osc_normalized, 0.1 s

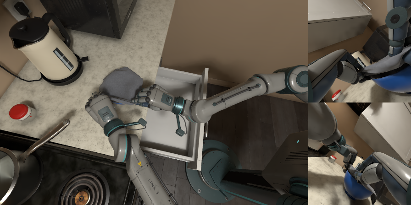R 644 332 1000, 68 44 -58, 49 32 81, 0, tips 19 47 122, 21 61 122, 4 51 124, -12 48 120, -28 50 106. L 746 422 1003, 77 -8 -63, -63 6 -77, 0, tips 17 -41 123, 21 -55 121, 5 -50 124, -13 -47 120, -28 -50 106. Camera 461 439 1480, 27 -29 -92, -66 -75 5

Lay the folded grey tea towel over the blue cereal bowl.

[-0.007, 0.009, -0.003, -0.001, 0.001, 0.017, 1.00, 0.000, 0.000, 0.000, 0.000, 0.000, 0.000, 0.000, 0.000, 0.000, 0.000, 0.000, 0.000, 0.000, 0.000, 0.000, -0.007, 0.009, -0.009, 0.000, 0.000, 0.000, 0.99, 0.000, 0.000, 0.000, 0.000, 0.000, 0.000, 0.000, 0.000, 0.000, 0.000, 0.000, 0.000, 0.000, 0.000, 0.000]
